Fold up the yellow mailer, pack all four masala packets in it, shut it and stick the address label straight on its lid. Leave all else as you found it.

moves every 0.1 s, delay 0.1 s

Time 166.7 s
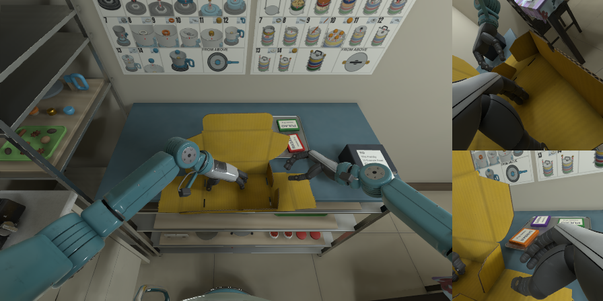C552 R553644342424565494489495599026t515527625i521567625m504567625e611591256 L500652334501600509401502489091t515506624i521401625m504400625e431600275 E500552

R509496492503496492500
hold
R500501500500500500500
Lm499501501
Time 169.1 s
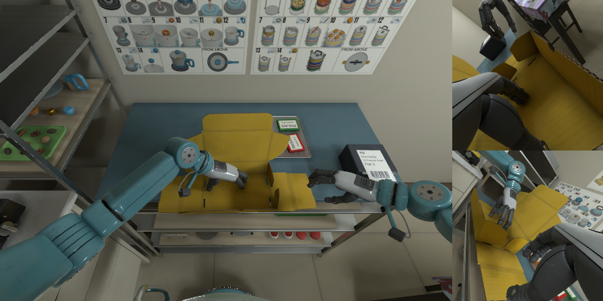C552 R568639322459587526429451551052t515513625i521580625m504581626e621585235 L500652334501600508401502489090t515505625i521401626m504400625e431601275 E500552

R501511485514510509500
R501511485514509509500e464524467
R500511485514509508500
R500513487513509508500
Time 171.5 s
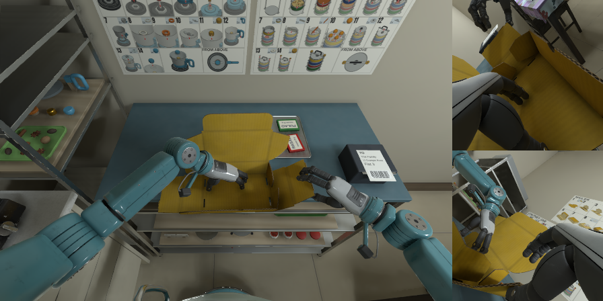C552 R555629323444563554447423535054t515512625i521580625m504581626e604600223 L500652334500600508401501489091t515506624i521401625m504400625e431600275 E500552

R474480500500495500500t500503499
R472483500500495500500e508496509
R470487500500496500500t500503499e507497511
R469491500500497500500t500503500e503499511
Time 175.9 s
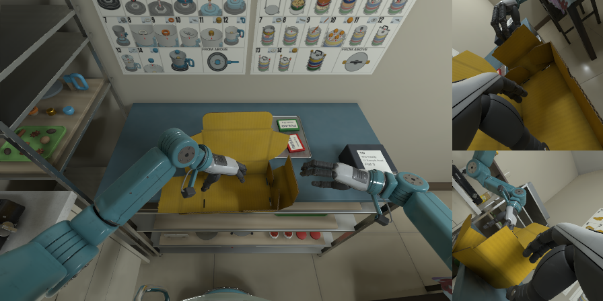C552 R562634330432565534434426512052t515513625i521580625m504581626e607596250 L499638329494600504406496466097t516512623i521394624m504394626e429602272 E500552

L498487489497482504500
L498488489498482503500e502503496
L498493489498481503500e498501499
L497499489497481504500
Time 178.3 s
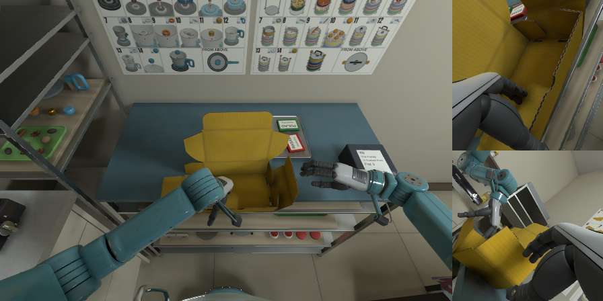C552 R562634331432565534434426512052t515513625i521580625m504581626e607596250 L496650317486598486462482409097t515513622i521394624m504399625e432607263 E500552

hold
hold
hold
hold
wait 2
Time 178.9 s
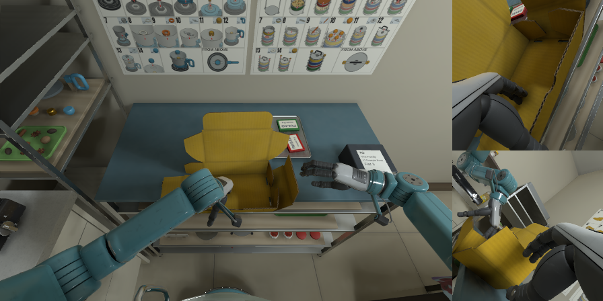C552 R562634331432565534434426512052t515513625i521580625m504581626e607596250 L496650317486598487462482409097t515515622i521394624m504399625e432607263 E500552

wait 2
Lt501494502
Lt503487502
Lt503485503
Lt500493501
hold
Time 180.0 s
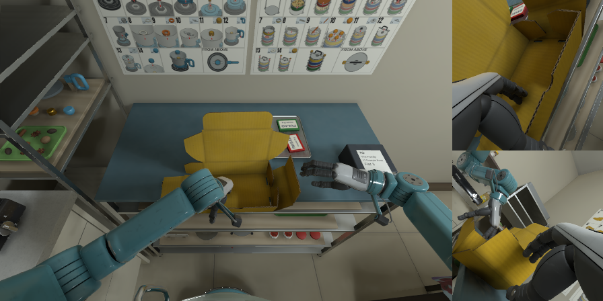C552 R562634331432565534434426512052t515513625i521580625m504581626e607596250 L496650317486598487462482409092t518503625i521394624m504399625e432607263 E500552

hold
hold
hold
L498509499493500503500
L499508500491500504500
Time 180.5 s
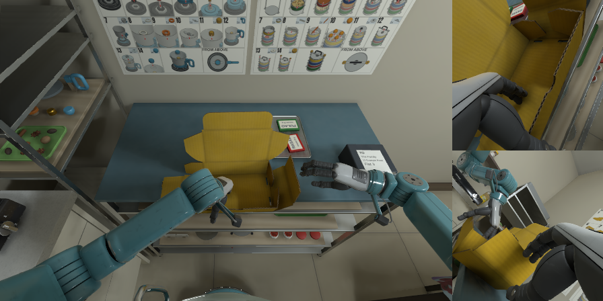C552 R562634331432565534434426512052t515513625i521580625m504581626e607596250 L496650317486598487462482409091t519502625i521394624m504399625e432607263 E500552

L499507500490500504500
L499507500490500503500t500498500
L498507500490500503500t499496499
L498507499491500504500t499494499
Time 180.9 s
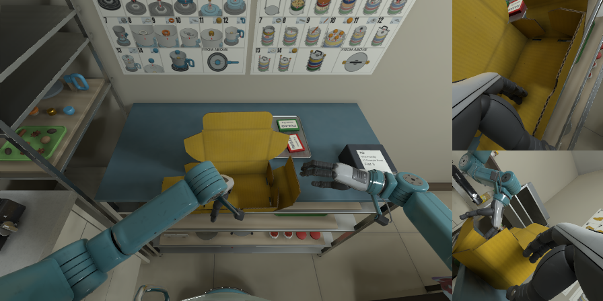C552 R562634331432565534434426512052t515513625i521580625m504581626e607596250 L496649317483597480463475411091t519502625i521394624m504399625e434606266 E500552

L499506500491500504500t499493499
L499506500491500504500t499492499
Lt500491498
hold
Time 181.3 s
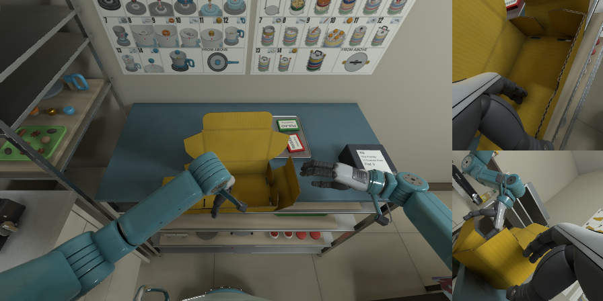C552 R562634331432565534434426512052t515513625i521580625m504581626e607596250 L496648318480594473464468412084t518495623i521394624m504399625e437605269 E500552

R500501501
hold
Lt501492502
Lt502483502
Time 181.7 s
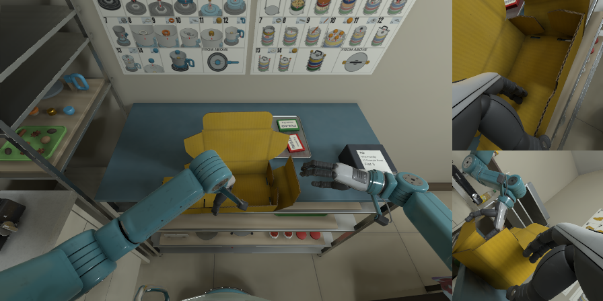C552 R562634331432565534434426512052t515513625i521580625m504581626e607596250 L496647318480594473464467413078t519488622i521394624m504399625e438605269 E500552

hold
hold
hold
hold
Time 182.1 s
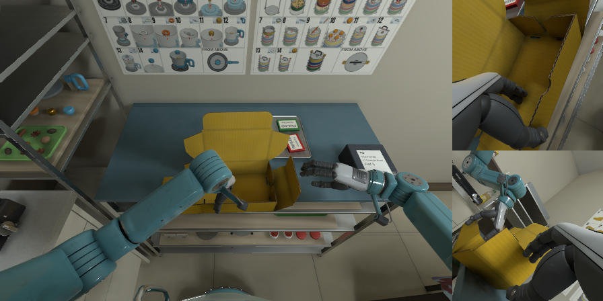C552 R562634331432565534434426512052t515513625i521580625m504581626e607596250 L496647318480594473464467413066t520476624i521393624m504399625e438605270 E500552

hold
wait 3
R496512502500498500500t500505500i500495500m500495500
R491521501500496500500
R481516501500495499500t500505500i500495500m500495500
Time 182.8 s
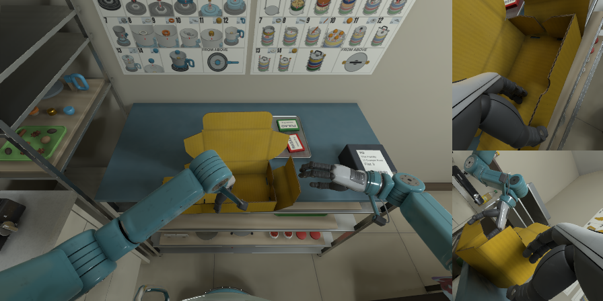C552 R560637331431565532434425510048t515515625i521578625m504578626e606597252 L496647318480594473464467413066t520476624i521393624m504398625e438605270 E500552

R474506500499496497500t500505500i500495500m500495500
R469500500499496497500t500504500
R469500499500496497500t500509498i500494499m500496499
R469499500500496495500t501522495i500487497m500492498
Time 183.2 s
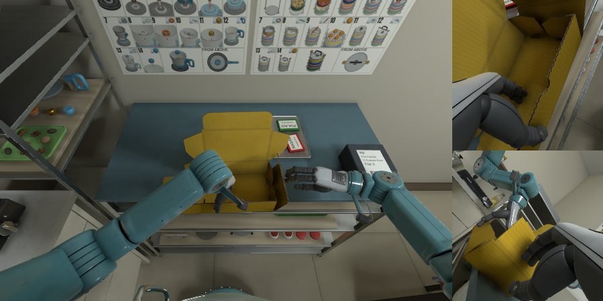C552 R549639330432568528431428506037t515520625i521572625m504573625e602599254 L496647318480594473464467413065t520475624i521393624m504398625e438605270 E500552

R470499500499497492500t499500500i500501500m500499500e502499502
R471498500499497489500t500494501
R473500499499497486500i501509502m500504501
R477501499499497484500t500495501i501515504 L498509498495501501500
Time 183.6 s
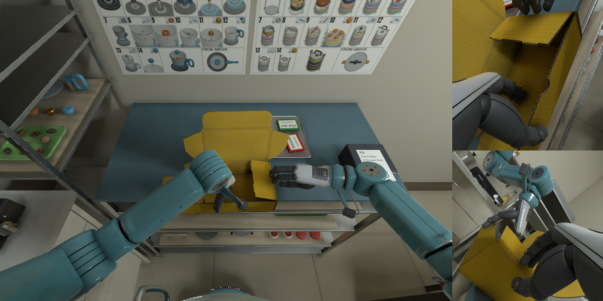C552 R538638330440576525422437504025t515525624i520559621m504570625e602598255 L496647318480594473464467413065t520475624i521394624m503399625e437605270 E500552

R483504499498498482500i502522506
R487507499498499482500i502527507
R488509498498500482500i502532508
R488511498498500481500i502535508
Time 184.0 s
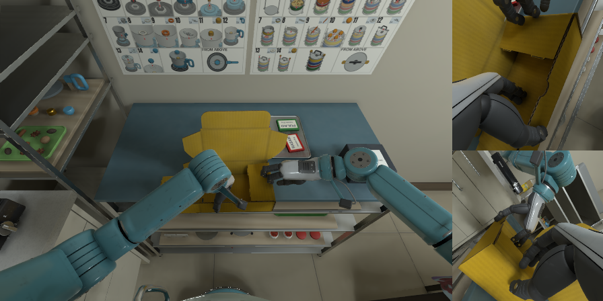C551 R535637330461589523409460503026t515522625i521553619m504572625e606593260 L495647318480594473465467413064t520475624i520394624m502398625e437605270 E500552

R487514498498500481500i502539508
R488521498498499481500i502543507
R489526498498499482500i502547507 L500509498495501501500
R492528498498500488500i503551507
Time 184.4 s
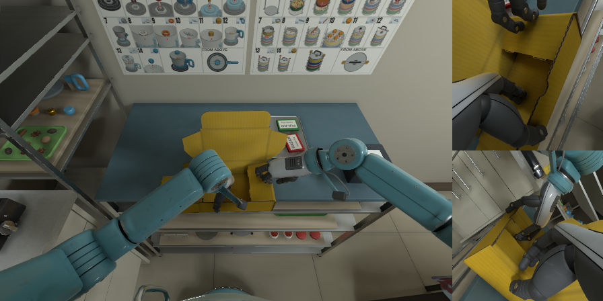C551 R534637331487596523401486503024t515522625i520550617m504572625e608589267 L495647319479594473465467413064t520474624i520393624m502398625e437605270 E500552

R500502503499500501500t500502500m500498500 L499502503500500500500
R501501503500500502500i503555509m500498500
Ri502548503 L500502502
Ri499496500 Lt500496500
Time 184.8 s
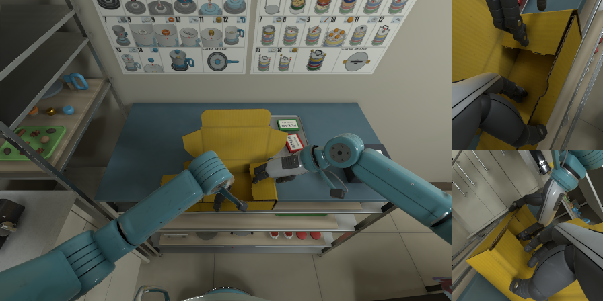C552 R533637330490597522401490503045t515523625i523598625m504570625e607588268 L495647318480595475465469412065t521473624i521394624m504395625e437605269 E500552

Ri498474502
Ri498471502 Lt499497500
Ri499480500
Rt500498500i500494499m500502501
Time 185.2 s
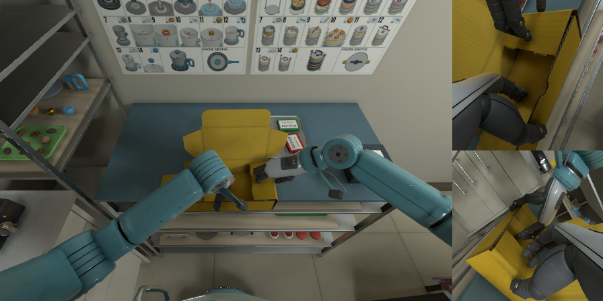C552 R533637331491597523401490503035t515523625i521577627m504570625e607588268 L495647318480594474465468412064t521472625i521394624m504394625e437605269 E500552

Rt501510498i500493498m500497500 Lt500498499
Rt502520495i500489497m500494498
Rt502521494i500488497
Rt501514496m500494498
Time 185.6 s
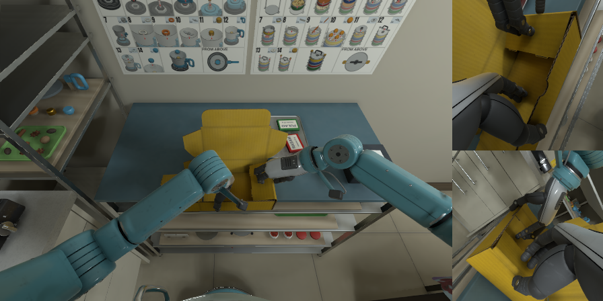C552 R533637331491597523401490503020t516532623i521569625m504566624e607588268 L495647318480594474465468412064t521472624i521394624m504394625e437605269 E500552

Rt500503500i500497500m500498501
Rt500497502i500501501m500501502 Lt499510501m501500500
Ri500501501m500501501 Lt497521502m501500500
Lt497524501m500499500
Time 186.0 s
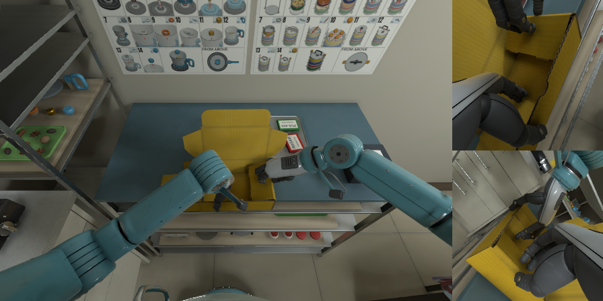C552 R533637331491597523401490503016t515534623i521566624m504564625e607588268 L495647318480594474465468412068t520476625i521394624m504394625e437605269 E500552

Rt500498501 Lt499509501m500499500
Ri500501500 Lt501496500
Rt500497501i500502501 Lt501491500
Rt500499500i500501500
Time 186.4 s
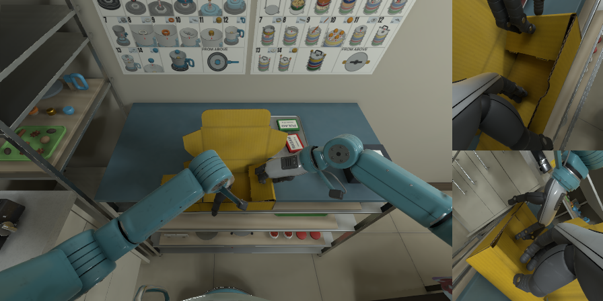C552 R533637331491597523401490503018t515532624i521567625m504564625e607588268 L496647318480594474465468412080t519489626i521394624m503395625e437605269 E500552

Rt500499500
Rt500493500i500503500m500505501 Lt500498500
Rt500499500i500500501m500500501 Lt501497499
Rt500493500i500503500m500507500 Lt501496499
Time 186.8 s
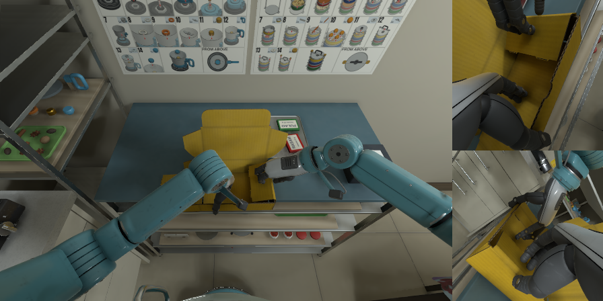C552 R533637331491597523401490503024t515528624i521568625m504566625e607588268 L496647318480594474465468412076t519485626i521394624m503395625e437605269 E500552

Rt500496500i500501500m500504500
Ri500501500
Lt501497500
L500500499t501495500
Ri501501501 L500493498t501493500
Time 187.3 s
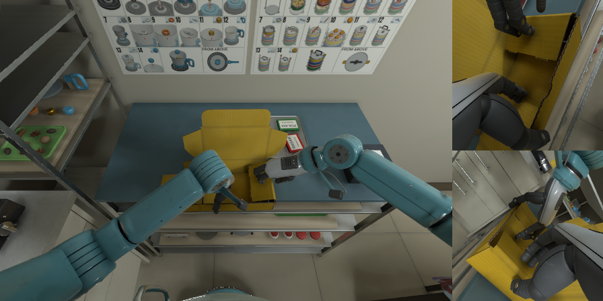C552 R533637331491597523401490503031t515524624i521569625m504570625e607588268 L496647318480594474465468412073t520482625i521394624m503395625e437605269 E500552

L499483498
L497474498499500500500t499509501e492491513
L494469496t498512501e484485521
L488463495t498512501e477480525
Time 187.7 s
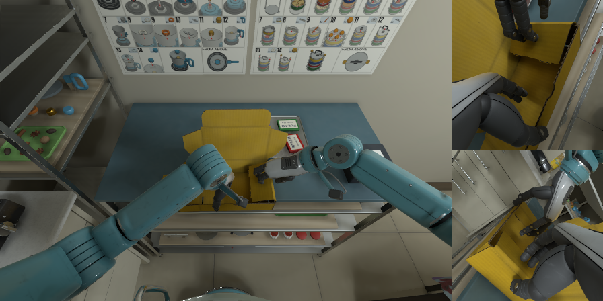C552 R533637331490597523401489503032t515524624i521571626m504570625e607588268 L495641317480594473465467412069t521477625i521394624m504394625e436603271 E500552

L484462494499499498500t498509499e476482519
L481474499499495493500t499508499e474492504
L479488504499492488500t499507499
Ri499499499 L478495505499490485500t499505499
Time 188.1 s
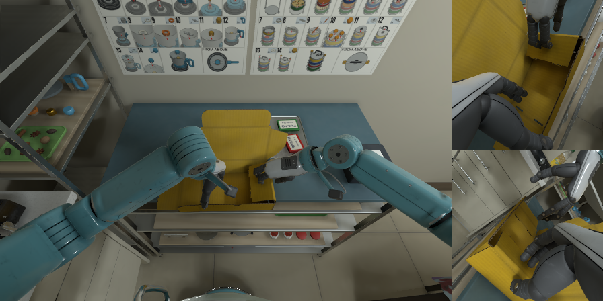C552 R533638331490597523401489503032t515524624i522570626m504570625e607588268 L489627316485595472466469411083t519491625i521394624m504394625e426597278 E500552

L478495506500490485500t499504499
L479496506500490485500
L479496506500490485500
L479496505500490485500
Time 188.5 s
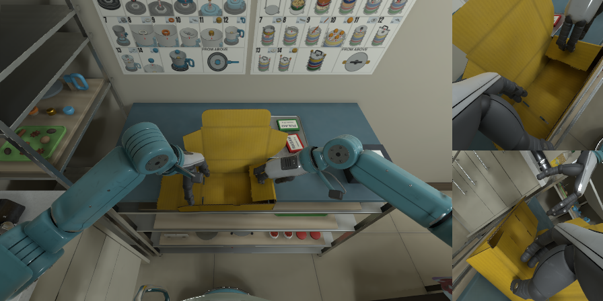C552 R533638331490597523401489503031t515524624i521569625m504570625e607588268 L481624318510595472473475407088t518497624i521394624m504394625e414599269 E500552

L479496505500490485500
L479497506500489485500
L480499506500489485500
Ri501500501 L482505504500490485500
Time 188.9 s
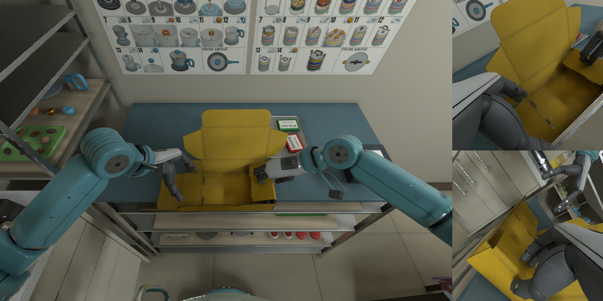C552 R533638331490597523401489503031t515524624i521569625m504570625e607588268 L473623320535590475482480404089t518497624i521394624m504394625e404599258 E500552

L484511503500490485500
L485513503501490485500
L486513502501490486500
Ri500501500 L486514502500490486500
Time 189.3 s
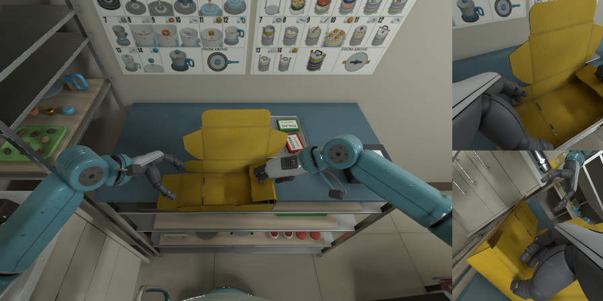C552 R533637331490597523401489503031t515524624i521569626m504570625e607588268 L467626322558580483493484402089t518497624i521394624m504394625e400600246 E500552

L486514502500490485500
L486514502500490485500
L487514502500490485500
L487514502500490485500
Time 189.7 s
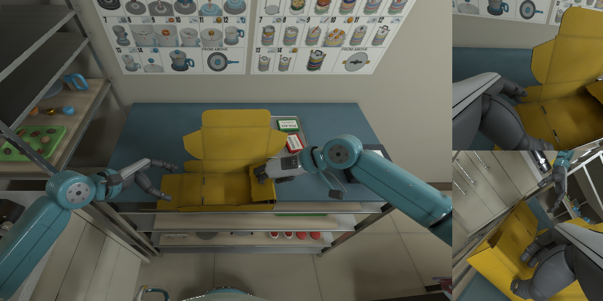C552 R533638331490597523401489503031t515524624i521570626m504570625e607588268 L461631323575565492504484401089t518497624i521394624m504394625e399601235 E500552

L487513502500490486500
L492508501500494492500
hold
hold
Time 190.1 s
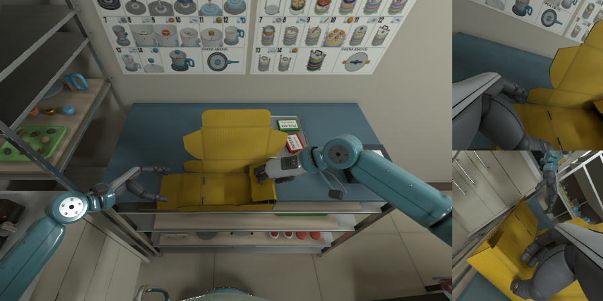C552 R533638331491597523401490503032t515524624i521570626m504570625e607588268 L457635324586550503513483402089t518497624i521394624m504394625e401602229 E500552

hold
hold
Lt498503500i501489495m500488498
Lt499510500i502491496m501480493
Ri500500499 Lt500516498i503492496m501480493
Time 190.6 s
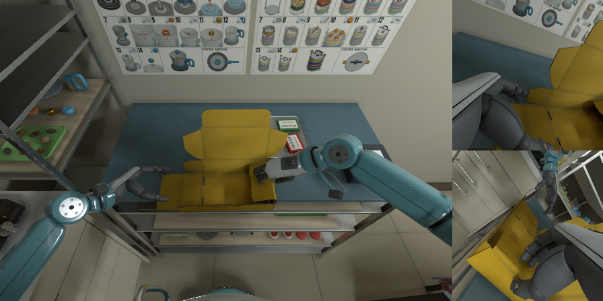C552 R533638331491597523401490503032t515524624i521570626m504570625e607588268 L457635324586550503513483402096t517499624i521389622m504387624e401602229 E500552

Lt502518497i503492496m501480491
Lt502518494m500484491
Lt501516493i501492495m500487492
Lt499515493i501492495m500490494
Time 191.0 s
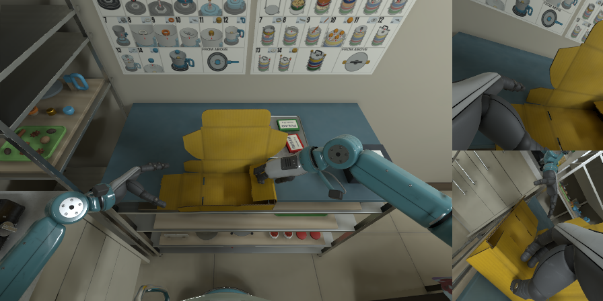C552 R533638331491597523401490503032t515524624i521570625m504570625e607588268 L457635324586551503513483402097t518519620i524381618m505363613e401602229 E500552

Ri500499501 Lt499509495i500492495
Lm500494497
Li501493494m500494496
Li501493494m500494495
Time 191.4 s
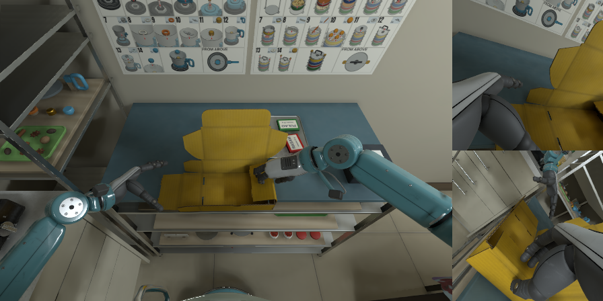C552 R533638331490597523401490503031t515524624i521569625m504570625e607588268 L457635324586551503513483402097t517530615i525374613m505353608e401602229 E500552

Li501493494m500495495
L500501501i501493494
Ri500501500 L503505505502499500500i501493494m500498498
L506510511503499500500i501493494
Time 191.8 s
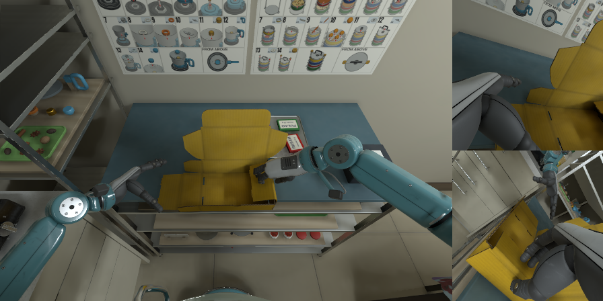C552 R533638331490597523401490503031t515524624i521569625m504570625e607588268 L457635325586551503513483402097t517531614i526369610m504347602e401602229 E500552

L507512513503499500500i500493494
L507511512503500500500i500494493
L504507508i500494493
L502503503501500500500i501494493
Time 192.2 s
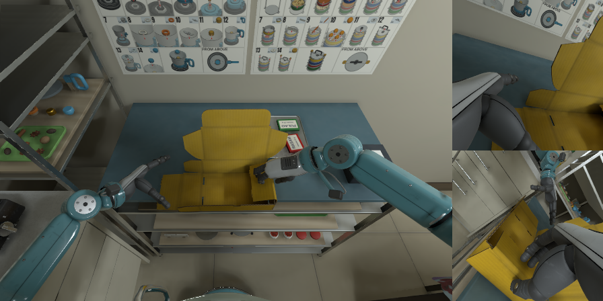C552 R533638331491597523401490503031t515524624i521570625m504570625e607588268 L460640330586550506514488402097t517531614i526363604m504347602e405604233 E500552

Li501494493
Li501494493
Li501494493
Le485491505
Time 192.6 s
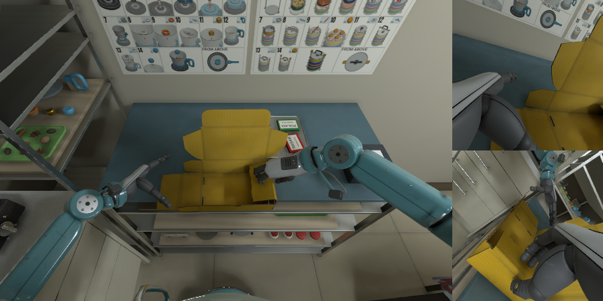C552 R533638331491597523401490503031t515524624i521570625m504570625e607588268 L460640330586550506514488402097t517531614i526358599m504347602e405605233 E500552

Li500498497e471482512
Le468477516
Li500502501e471477517
Li500501501e475477519
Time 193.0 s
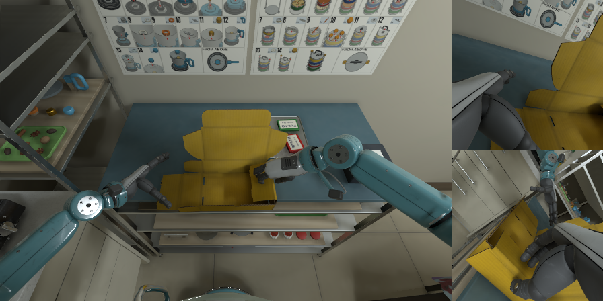C552 R533638331491597523401490503032t515524624i521570625m504570625e607588268 L460640330586550506514488402097t517531614i527355595m504347602e396599237 E500552

Le478477519
Le482478519
Le485480518
Le489482517
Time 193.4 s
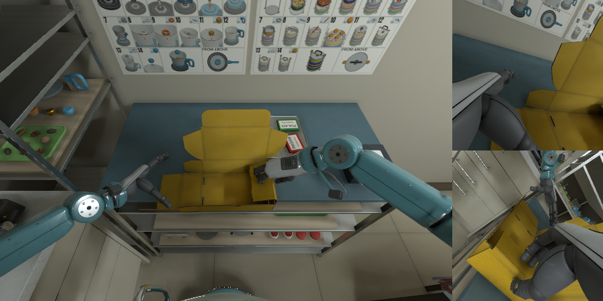C552 R533638331491597523401490503032t515524624i521570625m504570625e607588268 L460640330586550506514488402097t517531614i527356596m504347602e387589245 E500552

Le492486514
Le495490510
L500500500e496493507
Le497494505
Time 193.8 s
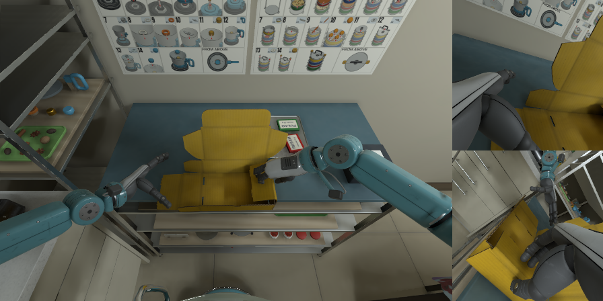C552 R533638331491597523401490503032t515524624i521570625m504570625e607588268 L460640330586550506514488402097t517531614i527356596m504347602e383583251 E500552

Le498496504
Le499497503
hold
Le499498502
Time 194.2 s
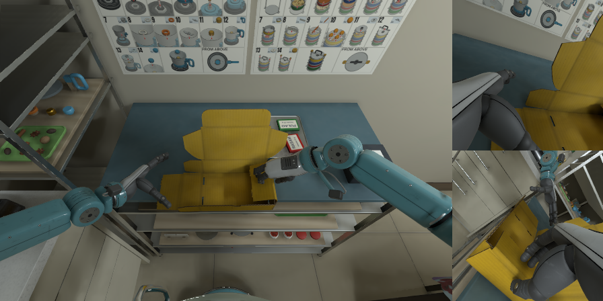C552 R533638331491597523401490503032t515524624i521570625m504570625e607588268 L460640330586550506514488402097t517531614i527356596m504347602e382581253 E500552

hold
L500499500t499488506i499509509m500512511e499497501
R501501500499499502500 L497496495t498475510i495549528m500554523e495495496
R501502500497499504500i500499500 L493492489t498472509i495556527m500557521e491492490
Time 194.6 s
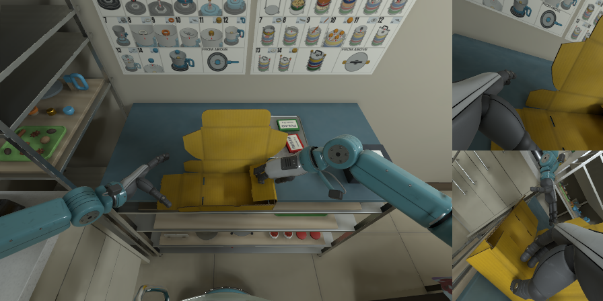C552 R533638331490597523401489503032t515524624i521570625m504570625e607588268 L460640330586550506514488402097t517526617i526361602m504353608e382581254 E500552

R501502501497500506500 L493489484i496546517e489492484
R501502501497500506500 L496486482t500486502i498524504e490492482
R501502500497499506500 L500486480i499515500m500509500e492494481
R501503500497499506500 L504486480i500511500m500512500e494496480
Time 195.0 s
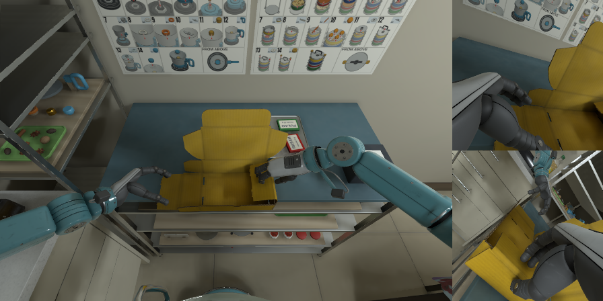C552 R533638331482597518402481503031t515524624i521569625m504570625e607589267 L458635323586550506514488402075t515500625i521416626m505405625e378578248 E500552

R502503501497499506500 L513487481502500502500i500512500m500512500e500505480
R501502501497499506500i501500500 L522488484506501505500t500497498i500505500m500512500
R501502501497500506500 L532489487509501508500t500493499i500505500m500512500
R501503501497500507500 L540491490511501510500t500490499i500503500m500512500
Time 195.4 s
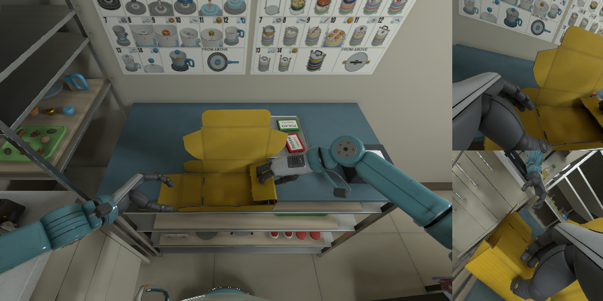C552 R533639331472595513404472503031t515524624i521570625m504570625e605590267 L464630316583554509514494401056t515495625i521428625m505420625e378580239 E500552

R501503501497499507500 L543492490513501511500t500488500m500505500
R501502500498499506500 L543492491513501512500t500488500m499505500
R501502500497500506500 L543495494512501511500t500495500i500501500m499500500e536532497
R501503500497500506500i499500500m500499500 L543498497511501510500t500489498i500508498m500506499
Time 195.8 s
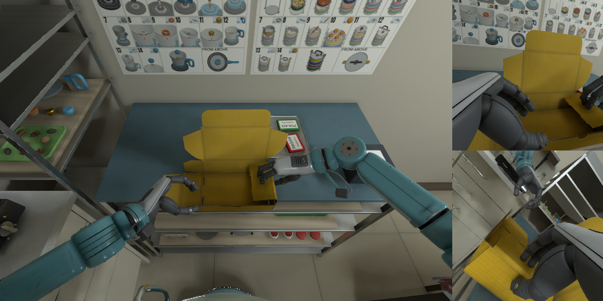C552 R534639331463592509407463503032t515524624i522570625m504570625e604592267 L482627312574565519512514402037t515481624i521431625m504429625e391595234 E500552

R501503501498499504500 L544500499510501509500t500498500i500499500m500501500
L545501499509501509500t500496500i500498500
L545502498509501509500t501489498i500504499m500503499
L544502498510501509500t500501500i500499500m500499500e543517501
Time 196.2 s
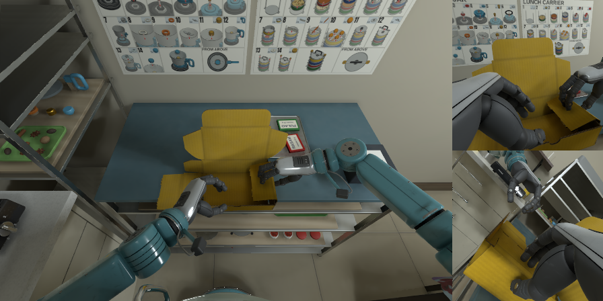C552 R534640331458591507409458503032t515524624i521570625m504570625e602593267 L500627312564571528508530405031t515476624i521432625m504431625e409607234 E500552

L538505499508501507500t499501501
L530508500506501505500m500498501
L522513500
Rm500498500 L515517500501500501500
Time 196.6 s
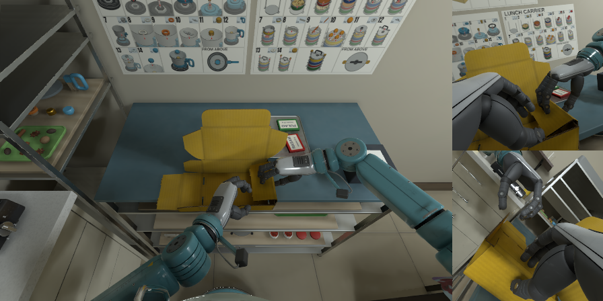C552 R534640331458591507409458503032t515524624i521570625m504570625e602593267 L515630312558574535503541409030t515476625i521431625m504430625e425612234 E500552

L512518501e510501502
Ri500499500 L511518501e508501505
Rm501498500 L508512501
Ri501500500
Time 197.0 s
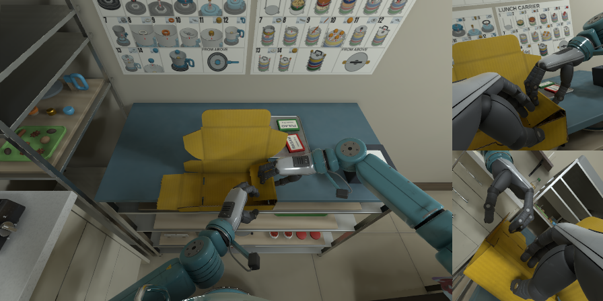C552 R534640331458591507409458503031t515524624i521570625m504570625e602593267 L520637312557574535503541409030t515476625i521431625m504431625e431613234 E500552

hold
hold
L501502504
Ri499500500 L503504507
Rm500498499 L503503507
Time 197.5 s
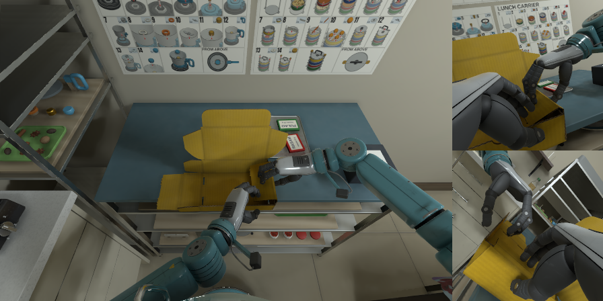C552 R534640331458591507409458503031t515524624i522570625m505570626e602593267 L521638313557574535503541409030t515476625i521431625m504431625e432613235 E500552

L503501506
Rm499498499 L502501506
L501501506
L501501506
